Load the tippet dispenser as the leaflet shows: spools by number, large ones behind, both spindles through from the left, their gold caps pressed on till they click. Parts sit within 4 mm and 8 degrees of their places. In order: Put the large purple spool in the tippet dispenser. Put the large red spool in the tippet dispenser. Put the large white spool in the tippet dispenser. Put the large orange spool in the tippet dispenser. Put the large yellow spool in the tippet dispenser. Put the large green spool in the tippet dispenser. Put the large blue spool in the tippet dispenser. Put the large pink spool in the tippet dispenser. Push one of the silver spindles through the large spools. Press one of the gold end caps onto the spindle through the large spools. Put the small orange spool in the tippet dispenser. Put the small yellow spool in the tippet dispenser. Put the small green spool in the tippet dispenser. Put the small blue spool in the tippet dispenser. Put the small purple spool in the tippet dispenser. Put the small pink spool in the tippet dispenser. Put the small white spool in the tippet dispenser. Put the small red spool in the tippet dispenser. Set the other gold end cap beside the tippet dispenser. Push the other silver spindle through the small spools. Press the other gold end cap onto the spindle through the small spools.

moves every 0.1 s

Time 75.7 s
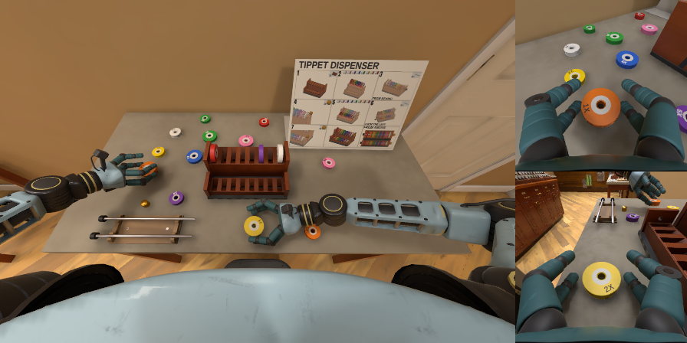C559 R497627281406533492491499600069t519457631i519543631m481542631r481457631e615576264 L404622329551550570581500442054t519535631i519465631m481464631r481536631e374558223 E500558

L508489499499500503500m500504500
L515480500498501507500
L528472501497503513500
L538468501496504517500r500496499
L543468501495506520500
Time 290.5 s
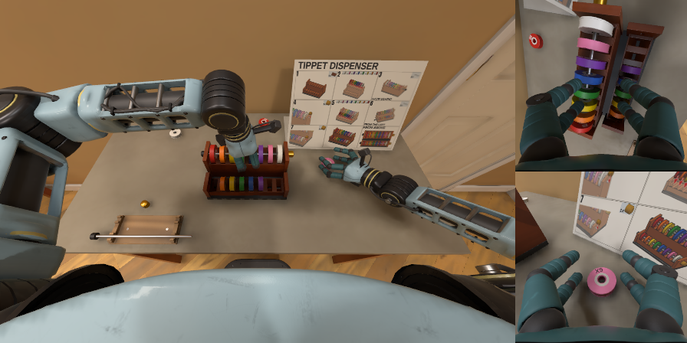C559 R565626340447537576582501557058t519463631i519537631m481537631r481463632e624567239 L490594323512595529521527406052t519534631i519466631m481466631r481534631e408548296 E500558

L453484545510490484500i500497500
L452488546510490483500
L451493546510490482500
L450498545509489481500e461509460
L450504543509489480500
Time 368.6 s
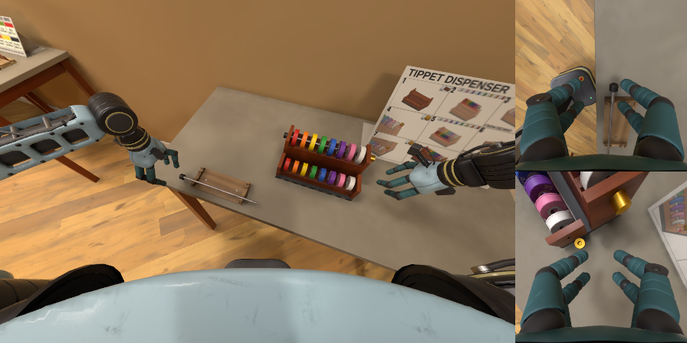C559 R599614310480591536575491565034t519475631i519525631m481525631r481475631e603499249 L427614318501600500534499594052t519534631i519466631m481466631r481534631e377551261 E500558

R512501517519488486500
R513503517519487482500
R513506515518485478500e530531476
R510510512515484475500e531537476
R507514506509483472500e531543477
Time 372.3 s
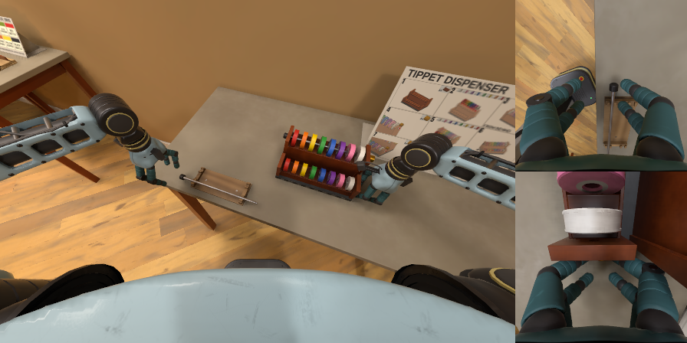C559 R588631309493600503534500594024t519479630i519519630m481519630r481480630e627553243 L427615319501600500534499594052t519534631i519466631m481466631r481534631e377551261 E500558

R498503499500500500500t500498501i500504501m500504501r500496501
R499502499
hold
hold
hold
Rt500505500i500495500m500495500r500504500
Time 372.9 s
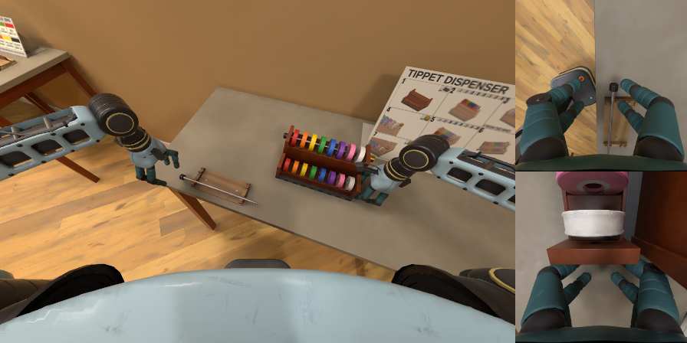C559 R588632309493600503534500594029t519477631i519523631m481523631r481477631e626554243 L427615319501600500534499594052t519534631i519466631m481466631r481534631e377551261 E500558

Rm500495500
Rt500506500i500495500m500495500r500504500
Rt500506500i500495500m500495500r500504500
Rt500506500i500495500m500495500r500504500
Rt500500499i500499500m500495500r500504500
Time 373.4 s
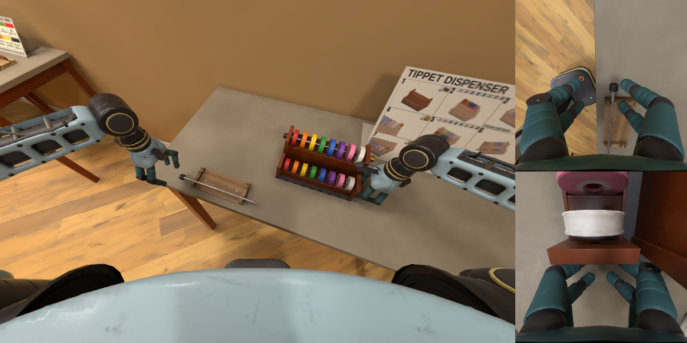C559 R588632309493600503534500594017t519484632i519518632m481515631r481483631e626554243 L427615319501600500534499594052t519534631i519466631m481466631r481534631e377551261 E500558

Rt500499499i500500499m500495500r500504500
Ri500500499m500495500r500504500
Rm500495500r500504500
Rm500495500r500504500
Rm500495500r500504500
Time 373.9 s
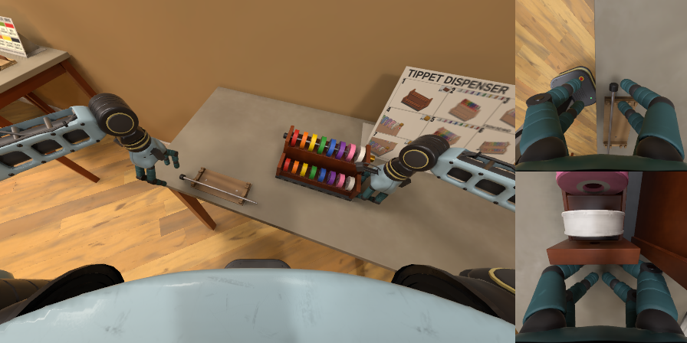C559 R588632309493600503534500594019t519483631i519518631m481508631r481489631e626554243 L427615319501600500534499594052t519534631i519466631m481466631r481534631e377551261 E500558

Rm500496500r500504500
Rm500497500r500504500
Rr500504500
Rr500505500
R502499498t500503499i500495499m500495498r500504498
R505498497t500506498i500490497m500490495r500508496
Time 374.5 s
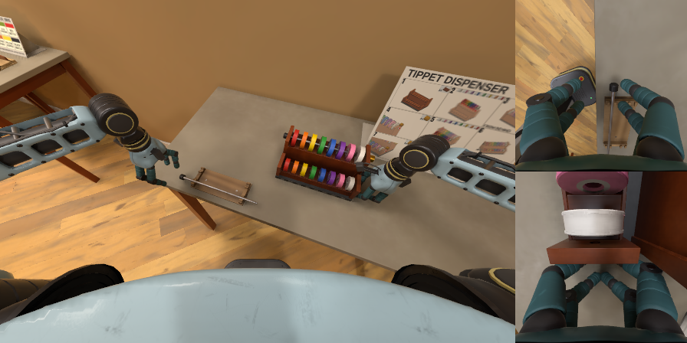C559 R588632309493600503534500594017t519484631i519517631m481506632r481493631e627554243 L427615319501600500534499594052t519534631i519466631m481466631r481534631e377551261 E500558

R511498495t500509497i500486495m500486492r500512493
R516498494i500488495
R520499492i500488495m500487493
R521499492m500487494
R520500492i500488496
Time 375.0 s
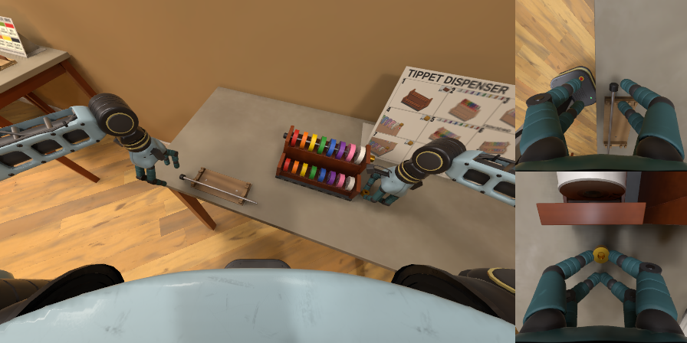C559 R595631306493600503534500594015t519484630i519516630m481504631r481493630e627549239 L427614319501600500534499594052t519534631i519466631m481466631r481534631e376551261 E500558

R518500493
R513501494
R508501496
hold
R501500498
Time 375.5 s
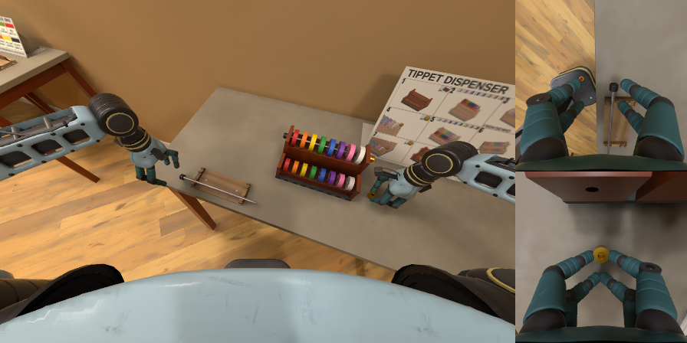C559 R600632305493600503534500594015t519485630i519516631m481504631r481493630e627546237 L427615319501600500534499594052t519534631i519466631m481466631r481534631e376551261 E500558

hold
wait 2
Rt500504499i500494498m500493497r500506498
Rt500499500i500499500m500501500r500501500
Rt500498500i500502500m500502500r500498500
Rt500496500i500504500m500504500r500496500
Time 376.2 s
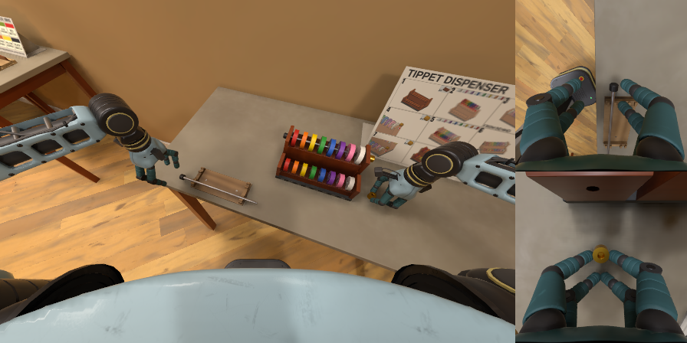C559 R600632305493600503534500594019t519482631i519518631m481506631r481491631e627546237 L427615319501600500534499594052t519534631i519466631m481466631r481534631e376551261 E500558

Rt500490500i500511500m500515500r500485500
Rt500488500i500512500m500520500r500483500
Rt500494500i500506500r500486500
Rr500492500
hold
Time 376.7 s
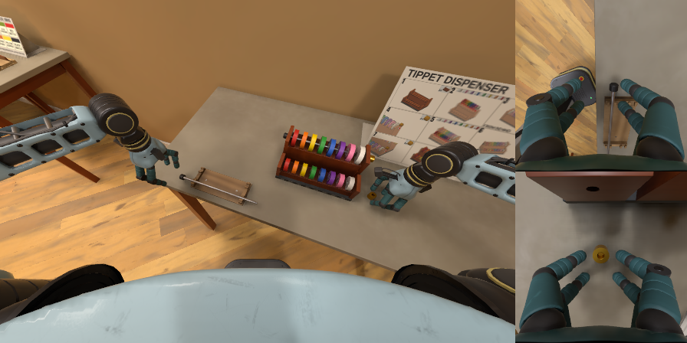C559 R600632305493600503534500594039t519473631i519527631m481526631r481474631e627546237 L427615319501600500534499594052t519534631i519466631m481466631r481534631e377551261 E500558

hold
Rm500501500
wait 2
R499498499503501506500
R498496499506503511500
R498495500509504516500
R498495500510505517500
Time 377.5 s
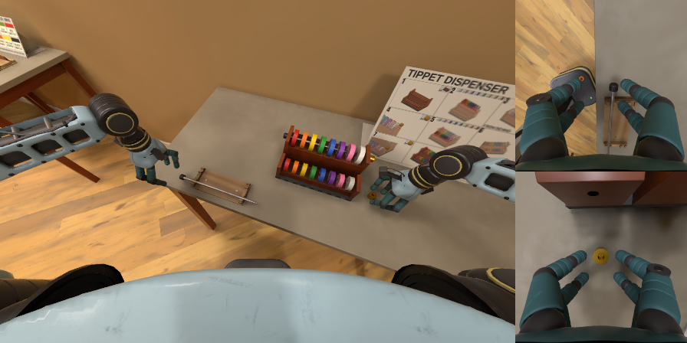C559 R599631305484598508536499593038t519473631i519527631m481527631r481473631e627542234 L427615319501600500534499594052t519534631i519466631m481466631r481534631e377551261 E500558

R498496500510505518500
R499496500510505518500
R499496500510505518500
R499496500511505518500
R499497500511505517500
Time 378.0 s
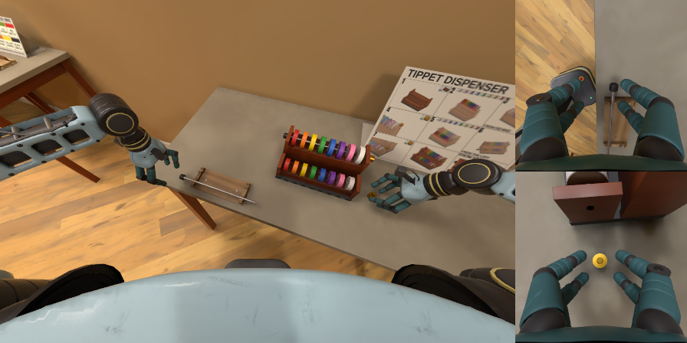C559 R597629306460589523544496590038t519473631i519527631m481527631r481473631e626538229 L427615319501600500534499594052t519534631i519466631m481466631r481534631e376551261 E500558

R499498500510505517500
R499498500510505517500
R499498500510505518500
R498499499510505518500
R498499499510505518500e501516492
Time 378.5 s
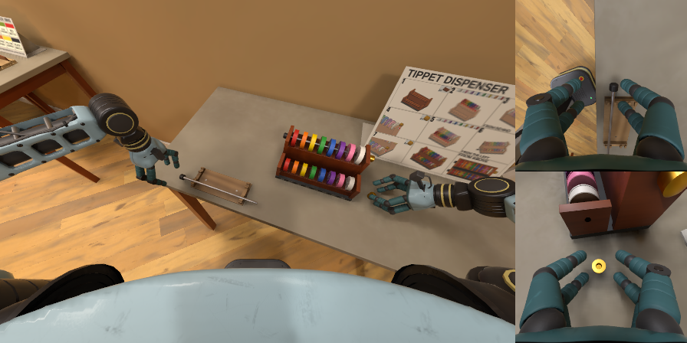C559 R597628306442572539551495586038t519473631i519527631m481527631r481473631e626540226 L427614319501600500534499594052t519534631i519466631m481466631r481534631e376551261 E500558

R499499499510505517500e500524486
R499500499511505517500
R499501499511505518500
R498501499510505518500
R496501499510505518500
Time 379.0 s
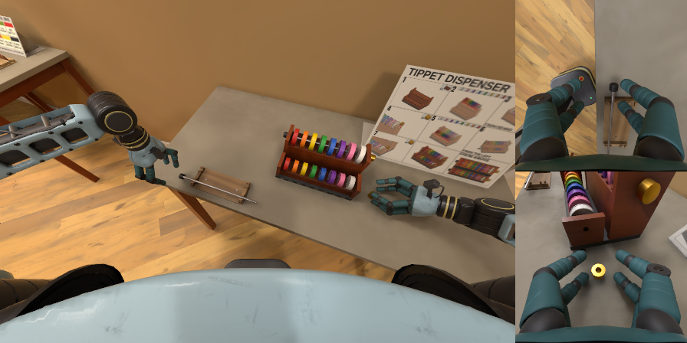C559 R596627307430549553559497581038t519473631i519527631m481527631r481473631e625552218 L427613319501600500534499594052t519534631i519466631m481466631r481534631e376551261 E500558

R495501499509504517500
R495500499507503512500
hold
hold
hold
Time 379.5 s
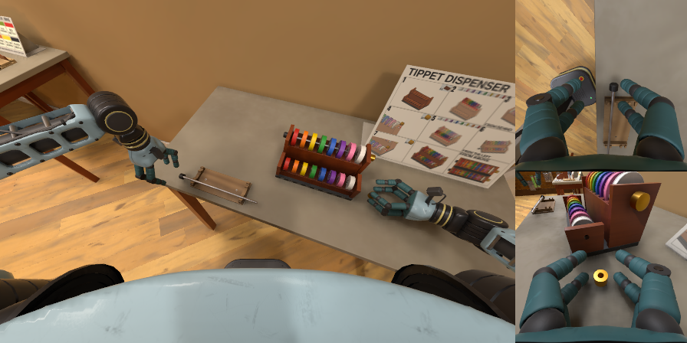C559 R595626307426533559562499578038t519473631i519527631m481527631r481473631e622563214 L427613319501600500534499594052t519534631i519466631m481466631r481534631e376551261 E500558

hold
hold
R499501500499499498500t500504500i500496500m500497500r500503500e500500500
R499501500497498496500t500506499i500491498m500490498r500509498
R498501501495497494500t500503500i500497500m500497500r500503500e501497502
R498501501495497493500t500507498i500488497m500488497r500512497
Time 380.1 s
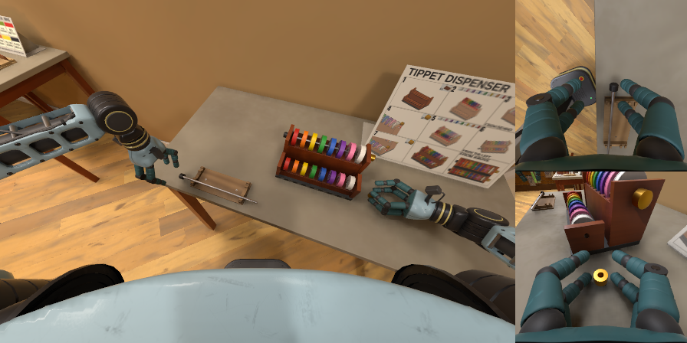C559 R595627307426537557561499579028t519477630i519522630m481521630r481478630e622563214 L427613319501600500534499594052t519534631i519466631m481466631r481534631e376551261 E500558

Rt500499501i500502501m500502501r500498501
R499500500498499497500
Rm500506501r500494501
hold
Rr500499500
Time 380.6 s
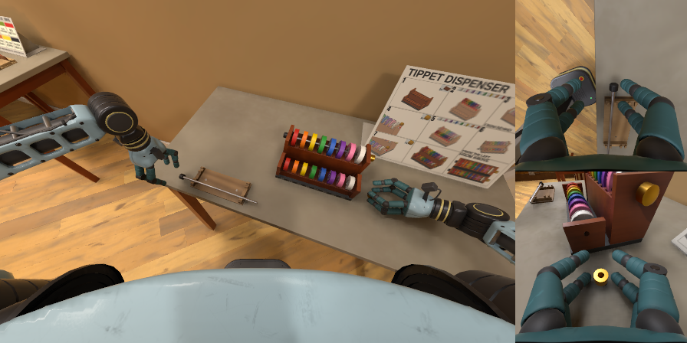C559 R594628307427542554559500581030t519477631i519523631m481523631r481476631e623562215 L427614319501600500534499594052t519534631i519466631m481466631r481534631e376551261 E500558

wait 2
R500499499t500503499i500496499m500496499r500503499
R500499498t500508498i500488497m500488497r500511497
Rt500503499i500495499m500495499r500504499
R500499498t500508497i500488496m500488496r500512496
R500499499t500497501i500504502m500504502r500497502
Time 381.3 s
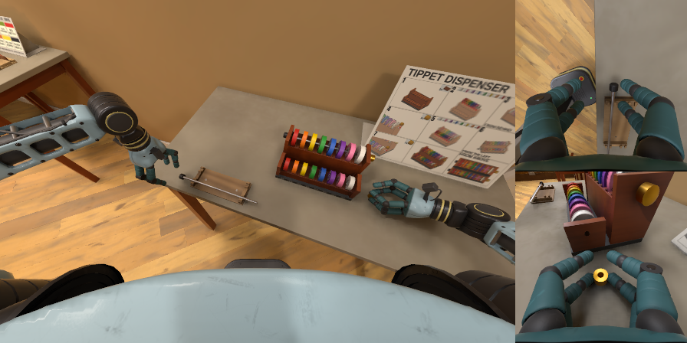C559 R594628307427542554559500581013t519484629i519513629m481516629r481483629e623562215 L427614319501600500534499594052t519534631i519466631m481466631r481534631e376551261 E500558

Rt500499501i500500501m500500501r500500501
Rt500507498i500489496m500486495r500514495
Rt500519491i500472485m500470485r500529485
Rt500523489i500468480m500465479r500535480
Rt500512494i500482489m500470483r500530483
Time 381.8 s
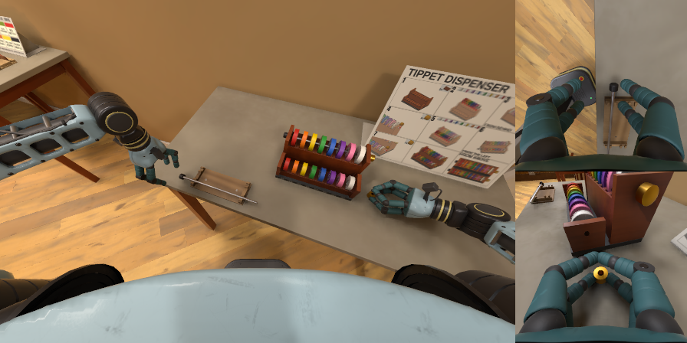C559 R595628307427542554559500581000t519492626i519502625m481506626r481493627e623562215 L427614319501600500534499594052t519534631i519466631m481466631r481534631e376551261 E500558

Rt500508497i500488493m500475487r500525487
Rt500492505i500514506m500511505r500490505
hold
hold
hold
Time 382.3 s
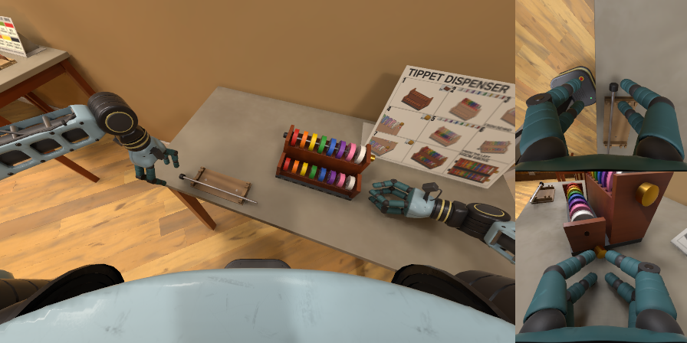C559 R594628307427542554559500581014t519485631i519514630m481514630r481486630e623562215 L427614319501600500534499594052t519534631i519466631m481466631r481534631e376551261 E500558

hold
Ri500501501
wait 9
R499499500497499494500t500490500i500509500m500510500r500490500
R499498502494497489500
R498497503492496484500i500508500
R498497503492495483500m500504500r500496500
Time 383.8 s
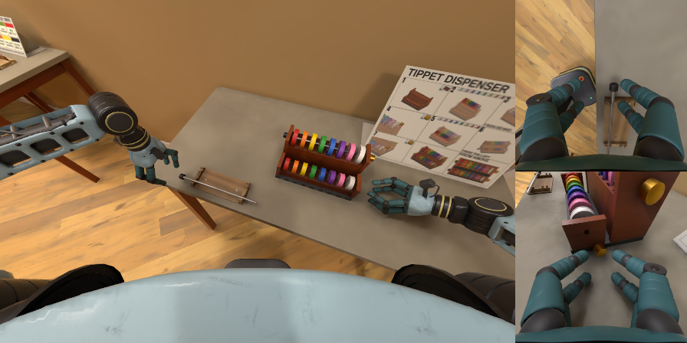C559 R594627308430552550557498582032t519475631i519524631m481524631r481476631e623559216 L427614319501600500534499594052t519534631i519466631m481466631r481534631e376551261 E500558

R498497503491496483500
R498498503491496483500
R498498503491495483500
R498498503491495483500
R498498503491495483500
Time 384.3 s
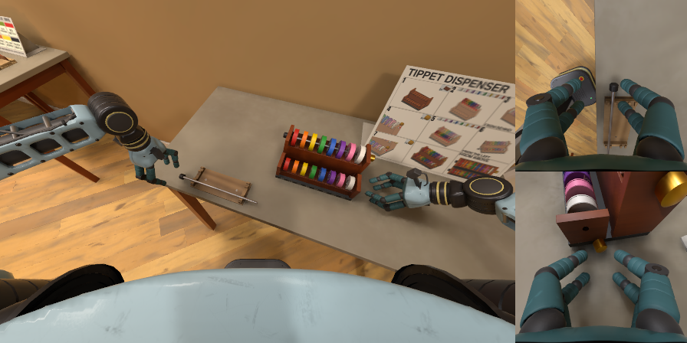C559 R594627309443573537551496586035t519474631i519525631m481525631r481475631e625553220 L427614319501600500534499594052t519534631i519466631m481466631r481534631e376551261 E500558

R499499502491496483500
R499500502491496483500
R499500502491496483500
R499501502491495482500
R499502502491495482500
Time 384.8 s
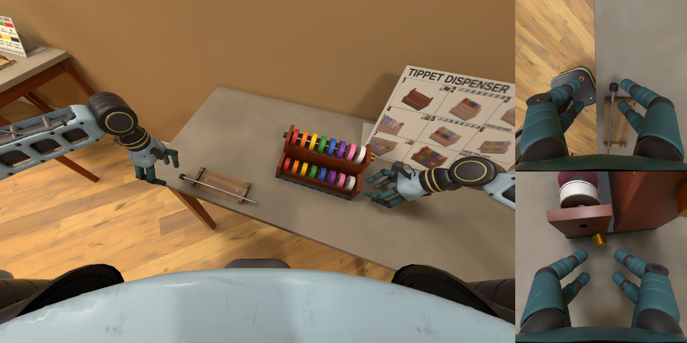C559 R594628309461589523544496590035t519474631i519525631m481525631r481475631e626551226 L427614319501600500534499594052t519534631i519466631m481466631r481534631e376551261 E500558

R499502502491495482500
R499502502491496483500
R498503501491496483500
R498503501491496483500
R498504501491495483500
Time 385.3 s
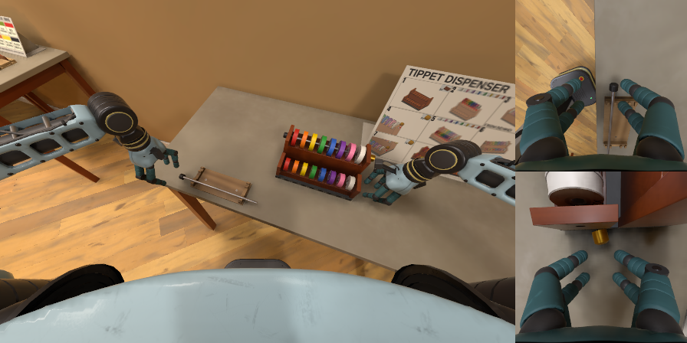C559 R594630310483598509537498593035t519474631i519525631m481525631r481475631e627551236 L427614319501600500534499594052t519534631i519466631m481466631r481534631e376551261 E500558

R499503501491496483500
R499502501494497488500
hold
hold
hold
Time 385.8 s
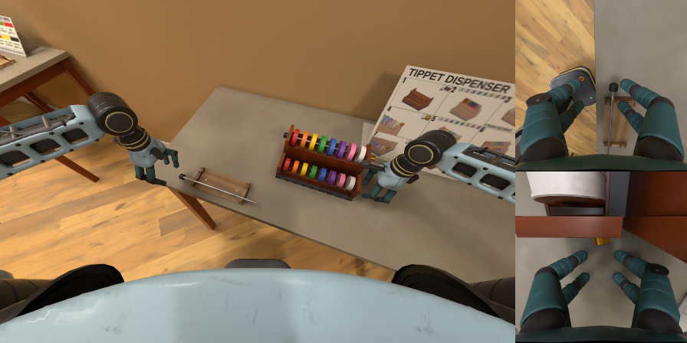C559 R595631310498600501533500594035t519474631i519525631m481525631r481475631e627552243 L427614318501600500534499594052t519534631i519466631m481466631r481534631e377551261 E500558

hold
R498499500500499501500
R497499502501499503500
R496500502
R498501502501499502500
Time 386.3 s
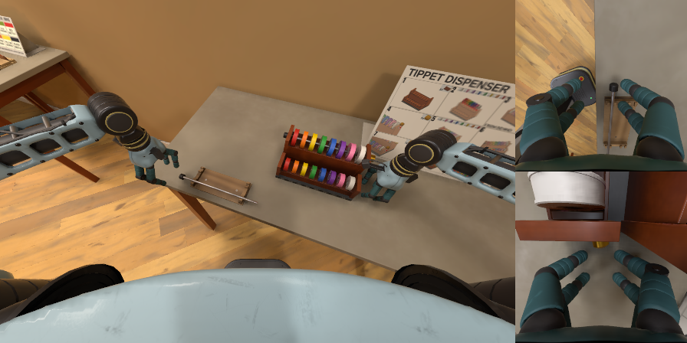C559 R594631311496600501532500595035t519474631i519525631m481525631r481475631e626552244 L427614319501600500534499594052t519534631i519466631m481466631r481534631e376551261 E500558

R499502500
hold
R499502499
hold
R500502499
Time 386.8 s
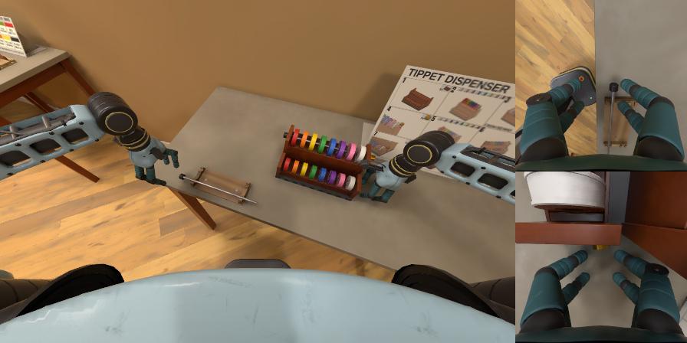C559 R593632311496600502532500595035t519474631i519525631m481525631r481475631e626552244 L427614319501600500534499594052t519534631i519466631m481466631r481534631e376551261 E500558

R500502499
R500502499
R500499499
hold
hold
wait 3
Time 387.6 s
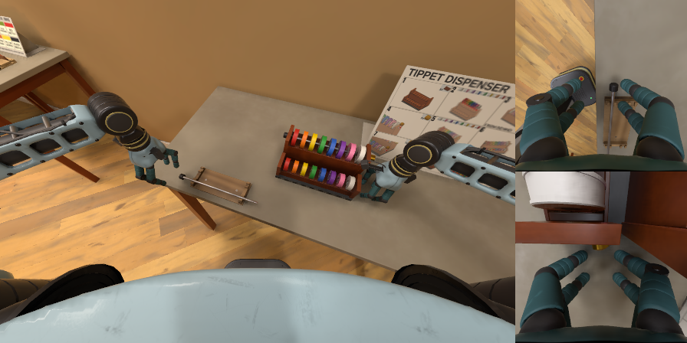C559 R593632311496600502532500595035t519474631i519525631m481525631r481475631e626552244 L427614319501600500534499594052t519534631i519466631m481466631r481534631e376551261 E500558

Rt500501500i500498499m500499500r500501500
R498499500t500505499i500492498m500494499r500506499
R496499500t500501500i500499500m500500501r500501500
R494499500
R493499500i500503501m500502501
R493500501m500501500
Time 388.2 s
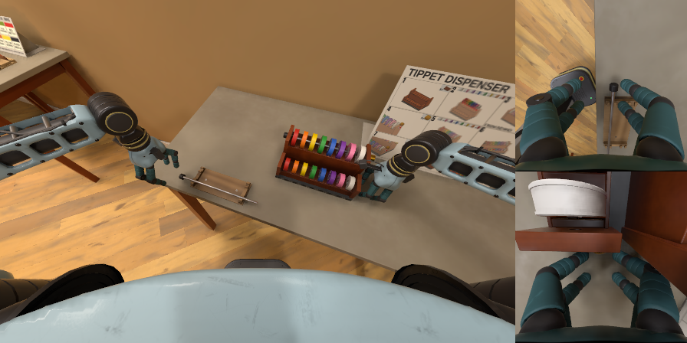C559 R592632311496600502532500595031t519476631i519523631m481524631r481476631e626552245 L427614319501600500534499594052t519534631i519466631m481466631r481534631e376551261 E500558

R493500501
R494500501
R495500501
hold
hold
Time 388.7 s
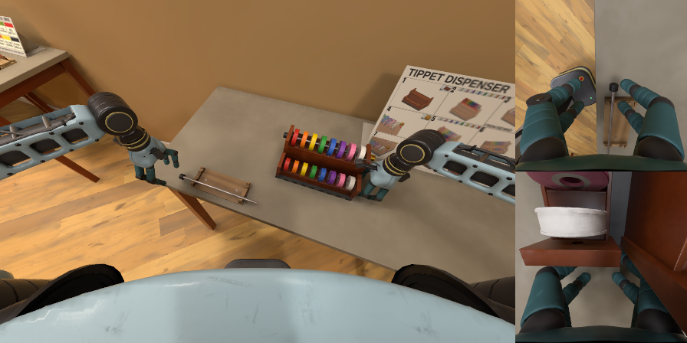C559 R590632312496600502532500595032t519476631i519524631m481524631r481476631e626553247 L427614319501600500534499594052t519534631i519466631m481466631r481534631e376551261 E500558

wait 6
Rt500501500i500499500m500499500r500501500
Rt500504499i500493499m500494499r500506499
Rt500506499i500491498m500491498r500508498
Rt500506499i500491498m500491498r500508498
Ri500495499m500495499r500505499
Rt500504499i500495498m500496499r500504499
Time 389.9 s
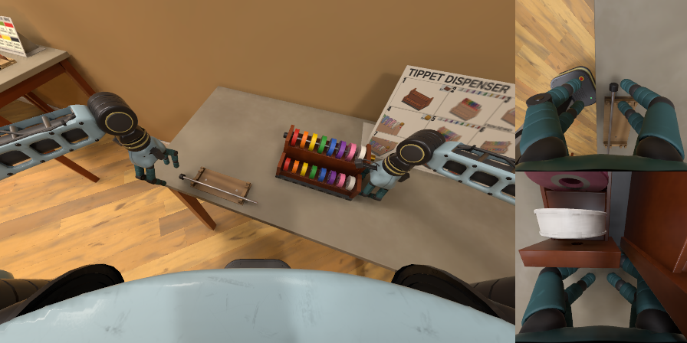C559 R590632312496600502532500595019t519481630i519517630m481516629r481484629e626553247 L427614319501600500534499594052t519534631i519466631m481466631r481534631e376551261 E500558

hold
Rt500504499i500494498m500496499r500503499
Ri500494499r500503500
hold
Rt500504499
